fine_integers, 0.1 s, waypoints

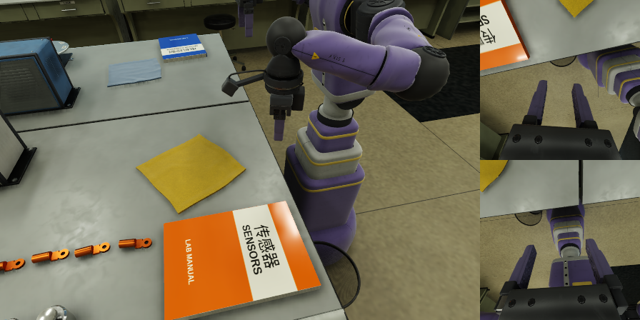R 327 22 260, 0 0 -100, 0 -100 0, 68. L 323 316 151, -1 0 -100, -35 -94 0, 34. Camera 487 756 495, -13 -72 -68, -98 20 -3
32708,2243,26028,31388,11,-24,6800,32315,31589,15146,-30905,5623,122,3400

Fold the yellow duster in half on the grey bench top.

32674,2315,26093,31405,10,-12,6800,38142,25280,11146,-29348,11205,28,3400
